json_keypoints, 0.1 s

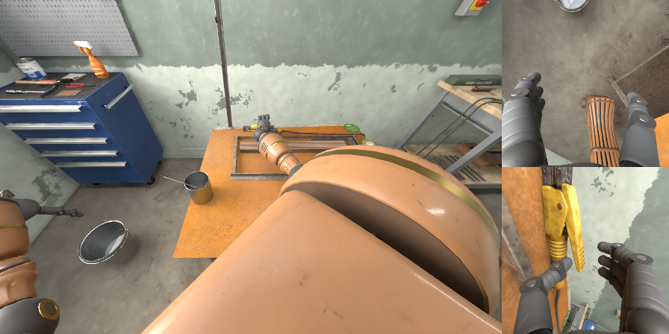R 667 -756 79, 53 -78 -33, 40 -12 91, 40, tips 0 -30 145, 23 27 146, 0 28 146, -23 27 146. L 698 238 145, 0 0 -100, 0 -100 0, 126, tips 0 76 145, 23 -74 147, 0 -74 147, -23 -74 147. Camera 105 -57 663, 47 -48 -74, -71 -70 0
{"right": {"points": [603.9, -662.4, 118.8, 655.4, -752.7, 51.8, 679.0, -759.8, 106.0], "thumb": [0.0, -29.8, 144.8], "index": [23.0, 27.3, 146.3], "middle": [0.0, 27.5, 146.4], "ring": [-23.0, 27.5, 146.4]}, "left": {"points": [698.3, 237.7, 264.6, 698.5, 164.8, 144.5, 698.2, 310.9, 144.6], "thumb": [0.0, 75.8, 144.9], "index": [23.0, -74.1, 146.5], "middle": [0.0, -74.1, 146.5], "ring": [-23.0, -74.1, 146.5]}}

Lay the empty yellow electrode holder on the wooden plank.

{"right": {"points": [611.9, -670.7, 114.3, 663.4, -760.9, 47.3, 686.9, -768.0, 101.3], "thumb": [0.0, -29.5, 144.9], "index": [23.0, 27.6, 146.4], "middle": [0.0, 27.8, 146.5], "ring": [-23.0, 27.8, 146.4]}, "left": {"points": [699.0, 238.5, 263.9, 699.1, 165.5, 143.9, 698.8, 311.6, 144.0]}}
